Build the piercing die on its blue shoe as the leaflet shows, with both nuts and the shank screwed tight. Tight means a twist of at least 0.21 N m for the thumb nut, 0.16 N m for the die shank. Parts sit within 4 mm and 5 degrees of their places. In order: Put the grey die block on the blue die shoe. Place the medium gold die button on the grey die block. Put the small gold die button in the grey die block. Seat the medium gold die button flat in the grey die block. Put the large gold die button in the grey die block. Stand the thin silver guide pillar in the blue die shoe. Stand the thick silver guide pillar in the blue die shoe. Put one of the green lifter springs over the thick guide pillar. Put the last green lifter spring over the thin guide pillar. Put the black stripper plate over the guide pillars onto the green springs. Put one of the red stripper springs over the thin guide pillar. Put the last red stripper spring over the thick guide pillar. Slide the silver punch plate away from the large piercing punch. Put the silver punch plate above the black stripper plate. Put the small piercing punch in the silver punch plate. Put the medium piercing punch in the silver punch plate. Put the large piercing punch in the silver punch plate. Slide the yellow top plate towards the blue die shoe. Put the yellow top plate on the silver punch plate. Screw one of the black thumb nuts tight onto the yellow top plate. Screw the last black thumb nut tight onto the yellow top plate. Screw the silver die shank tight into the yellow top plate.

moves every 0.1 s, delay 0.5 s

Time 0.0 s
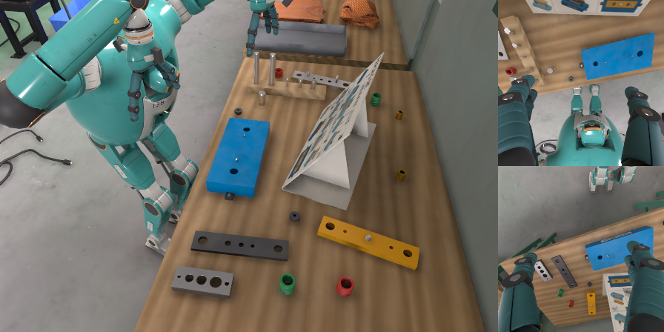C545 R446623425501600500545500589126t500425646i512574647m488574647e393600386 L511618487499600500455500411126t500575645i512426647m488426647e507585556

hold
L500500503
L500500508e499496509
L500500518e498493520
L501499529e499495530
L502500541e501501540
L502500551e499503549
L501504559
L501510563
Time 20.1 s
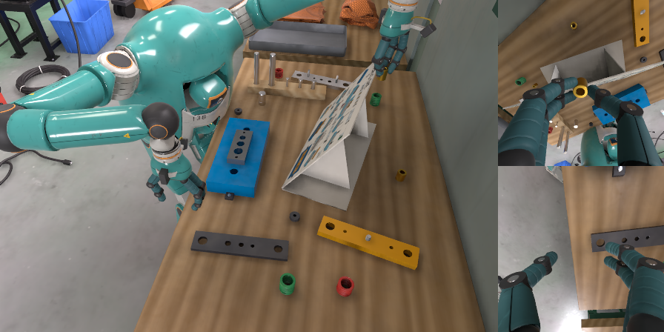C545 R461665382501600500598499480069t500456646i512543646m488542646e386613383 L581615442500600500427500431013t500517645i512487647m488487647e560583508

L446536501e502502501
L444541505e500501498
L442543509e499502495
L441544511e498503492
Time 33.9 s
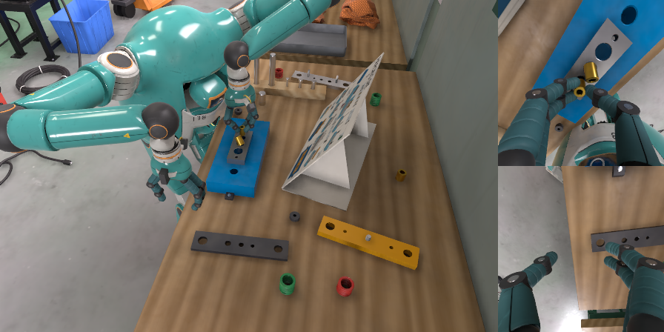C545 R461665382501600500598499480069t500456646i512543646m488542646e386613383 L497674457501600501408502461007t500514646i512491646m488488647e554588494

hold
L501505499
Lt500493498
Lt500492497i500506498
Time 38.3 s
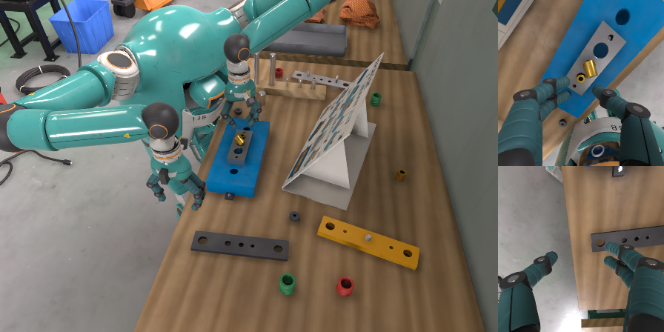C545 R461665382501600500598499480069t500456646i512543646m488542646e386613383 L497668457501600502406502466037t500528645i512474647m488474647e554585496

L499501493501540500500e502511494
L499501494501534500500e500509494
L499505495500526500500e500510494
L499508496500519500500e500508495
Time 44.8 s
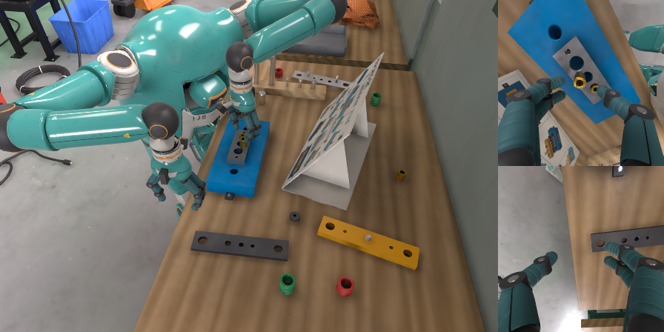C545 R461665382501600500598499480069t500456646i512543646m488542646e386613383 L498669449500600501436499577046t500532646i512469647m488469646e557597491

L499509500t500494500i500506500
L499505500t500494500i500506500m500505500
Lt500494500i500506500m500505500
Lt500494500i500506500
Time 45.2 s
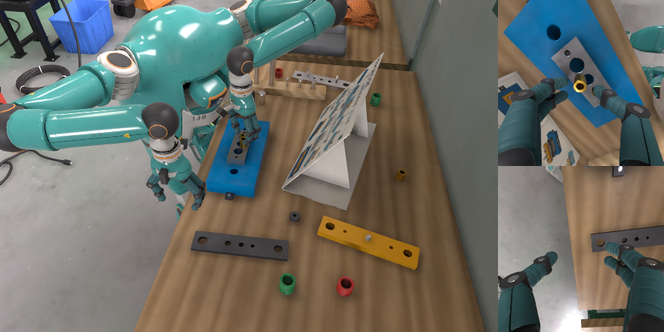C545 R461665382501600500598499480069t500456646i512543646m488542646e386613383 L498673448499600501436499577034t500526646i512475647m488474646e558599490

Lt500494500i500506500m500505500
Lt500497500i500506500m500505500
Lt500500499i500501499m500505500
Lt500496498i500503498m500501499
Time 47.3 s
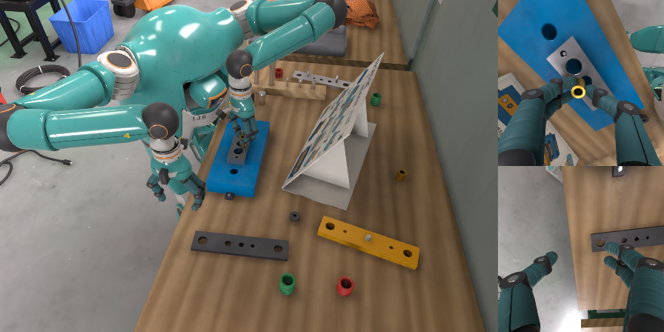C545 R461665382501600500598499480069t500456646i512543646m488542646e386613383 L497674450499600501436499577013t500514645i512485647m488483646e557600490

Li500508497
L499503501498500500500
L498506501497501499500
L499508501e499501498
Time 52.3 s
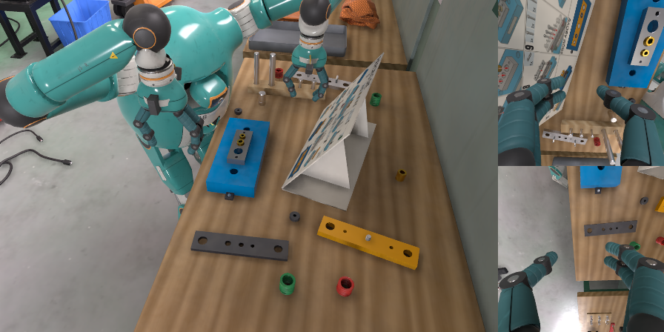C545 R465621383501600500599499484069t500456646i512543646m488543646e399598383 L542647463499600500401499516045t500532645i512469647m488470647e569591533

B499490565
B499489569
L501501500 B499488573
B500488576
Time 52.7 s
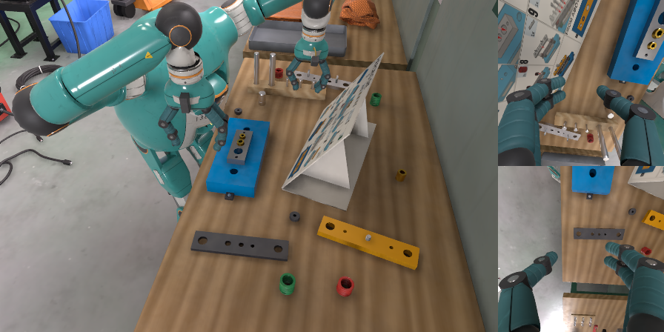C545 R481621385501600500600499498069t500456646i512543646m488543646e418598374 L546647476499600499400499502045t500532645i512469647m488470647e561591551

B500488579
B499487581
B499487583
B499487584
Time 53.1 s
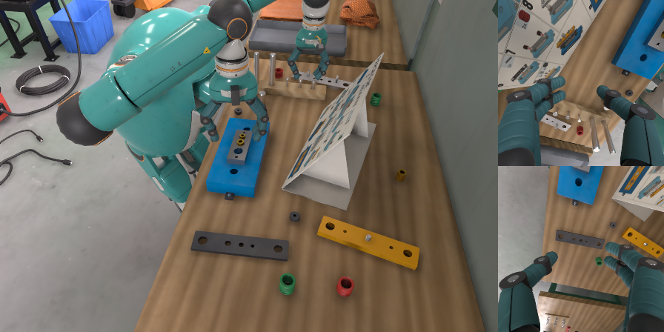C545 R499621390501600500599499516069t500456646i512543646m488543646e436598370 L547646491499600499401499485045t500532645i512469647m488470647e551591566

B499487584
B499486583
B499486582
B500487581
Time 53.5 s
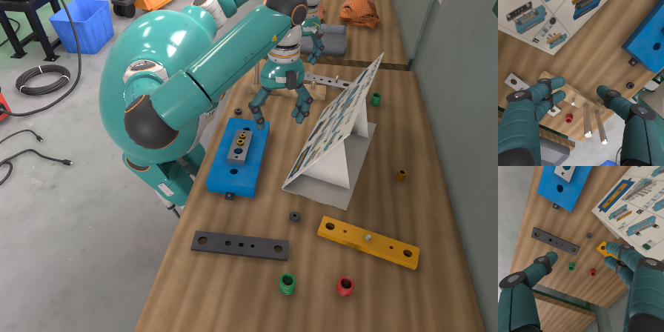C545 R525621405501600500591499541069t500456646i512543646m488543646e473598369 L544647515499600499409499459045t500532645i512469647m488470647e525591590

B500488578
B499488575
B499489571
B499490567
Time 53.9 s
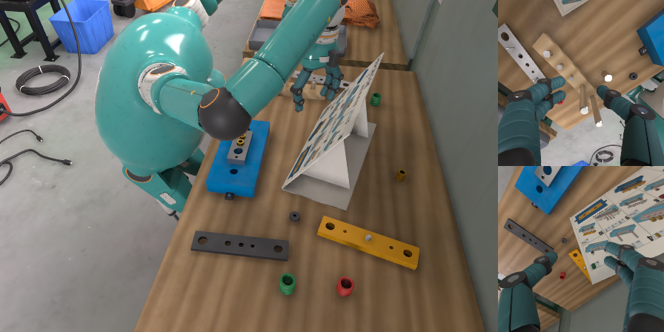C545 R542621422501600501580499561069t500456646i512543646m488543646e497598374 L537647533499600499420499440045t500532645i512469647m488470647e505591601

B499490563
B499491558
B500492552
B500493545
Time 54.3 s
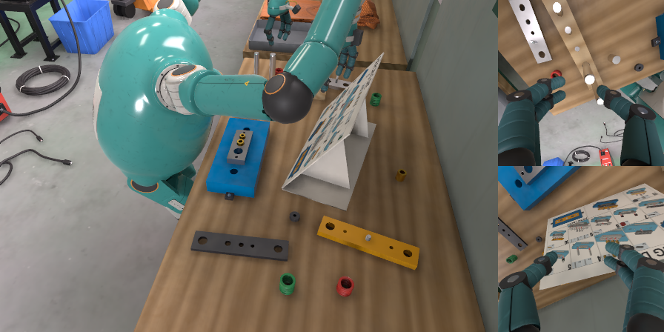C545 R557621444500600501563499578069t500456646i512543646m488543646e524598386 L525647551500600498437499422045t500532645i512469647m488470647e478591609

B499493539
B499494533
B500496526
B500497518
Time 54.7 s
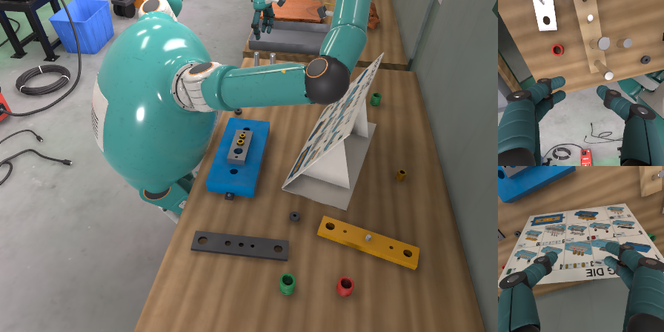C545 R564621464500600501547499588069t500456646i512543646m488543646e543598401 L512647563500600498453499412045t500532645i512469647m488470647e455591611

B500498511
hold
hold
hold
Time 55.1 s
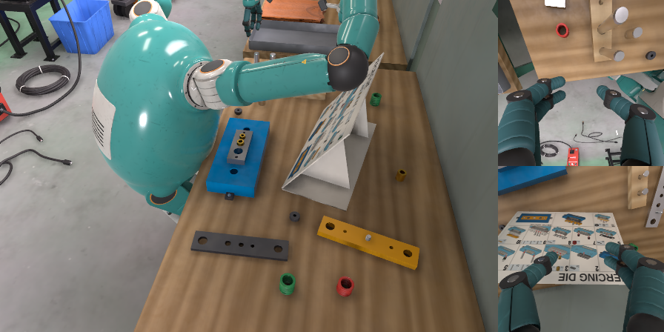C545 R567621477500600501536499593069t500456646i512543646m488543646e553598412 L503647569500600498464499407045t500532645i512469647m488470647e440591610

hold
R500501500 L500501500
R500502500 L500502500
R501502500e497493497 L500502500e499494498
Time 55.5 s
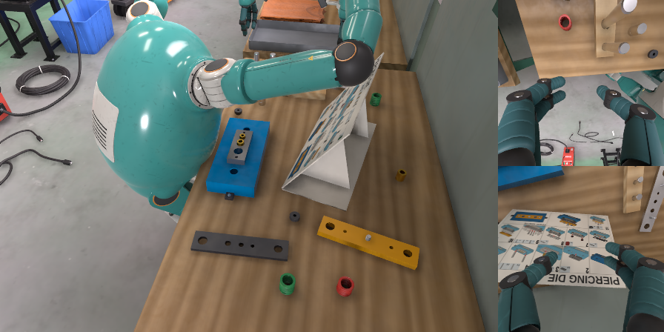C545 R567621481500600501532499595069t500456646i512543646m488543646e556598416 L500647571500600499468499405045t500532645i512469647m488470647e436591609

Re495487495 Le498488496
R500500500500500500500e493483494 L501500500e498483495
Re493484494 Le498486494
Re492484495 Le497487493
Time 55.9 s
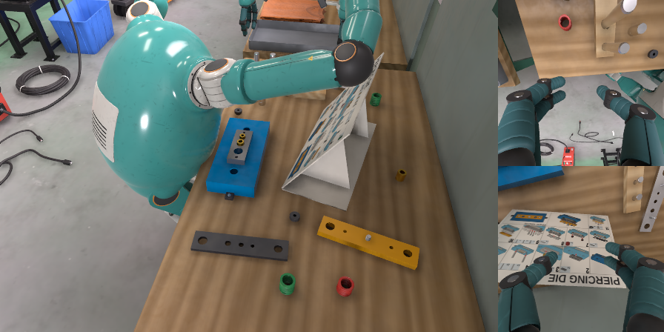C545 R567621481500600501532499595069t500456646i512543646m488543646e556598416 L500647570500600499468499405045t500532645i512469647m488470647e436592609

R500500500e490482495 L500500500e496484490
Re490484496 L499499500e496485490
R500502499e493489498 Le497490492
R500500500e496494499 L500501500
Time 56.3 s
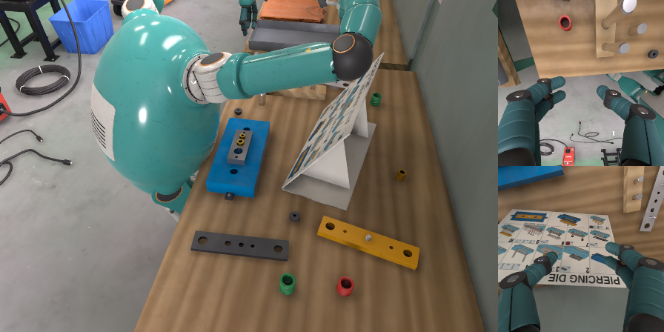C545 R567621481500600501532499595069t500456646i512543646m488543646e554593414 L500647570500600499468499405045t500532645i512469647m488470647e435587607

R500498501
hold
hold
hold
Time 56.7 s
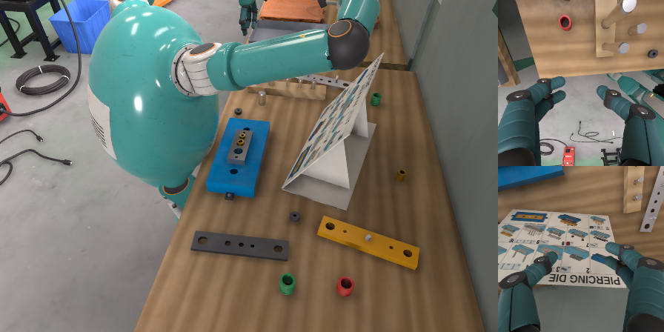C545 R567621481500600501532500595069t500456646i512543646m488543646e550585412 L500647570500600499468499405045t500532645i512469647m488470647e434580604

hold
R503494496t500505500i500495500m500495500 L500499500
R508488491500502500500
R515483483500504500500i500495500m500495500
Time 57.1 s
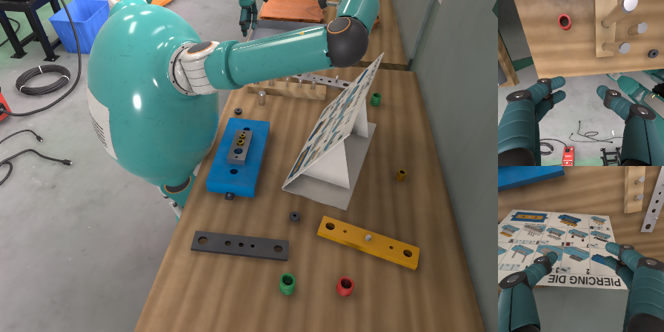C545 R567621481500600500532500595069t500456646i512543646m488543646e550584412 L500647570500600498468498405045t500532645i512469647m488470647e433579602

R522482475500505499500t500505500i500495500m500495500
R530488465500506499500t500505500i500495500m500495500
R536498458500507500500t500505499i500497500m500497500
R540510454500509500500t500514497i500489499m500489499
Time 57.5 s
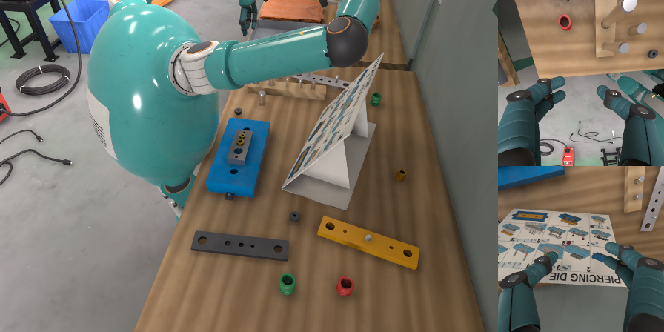C545 R569618479500600501533499594063t500460646i512540646m488540647e549584411 L500647570500600498468498405045t500532645i512469647m488470647e433579602

R542520452500509499500t500505499i500497500m500497500
R542532451500509499500t500498500i500500501m500501500e493507482
R541541452500509499500i500504500m500504500
R539546455500508499500t500495501m500503500
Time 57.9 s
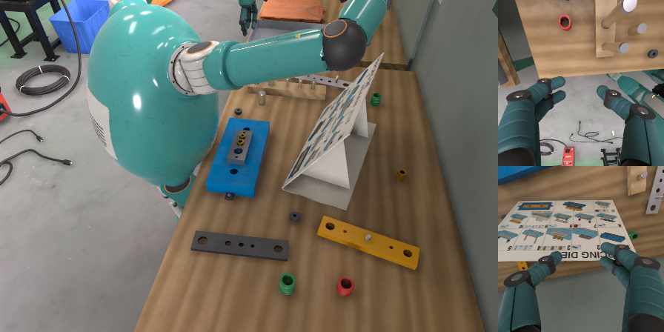C545 R579613468500600501540499592054t500464646i512536646m488535647e547583407 L500647571500600498468499405045t500532645i512469647m488470647e433579602

R535551459499507500500i500501500
R529551467499506499500
R522551475500505499500
R513550485500503499500
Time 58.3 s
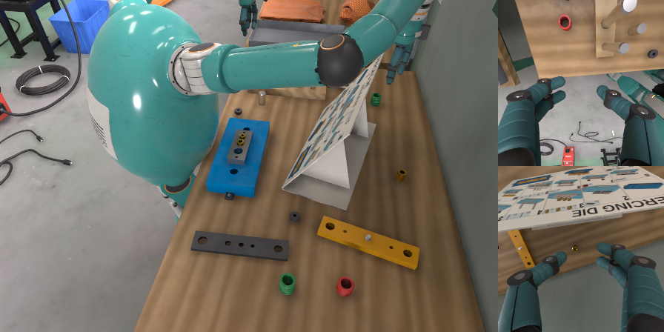C545 R597624447500600502552498585046t500469645i512532647m488532646e545587399 L500646570500600498468499405045t500532645i512469647m488470647e433579602

R506549492
R502544497500500499500
R501537500
R500526501
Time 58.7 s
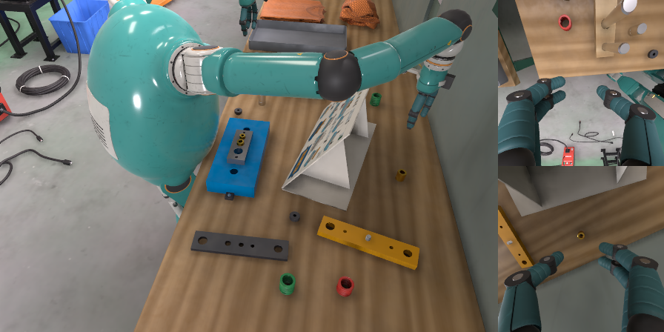C545 R612646431500600501561499579051t500466645i512534647m488533646e545593396 L500647570500600498468499405045t500532645i512469647m488470647e433579602

R500516501e501502501
hold
R500501500
hold
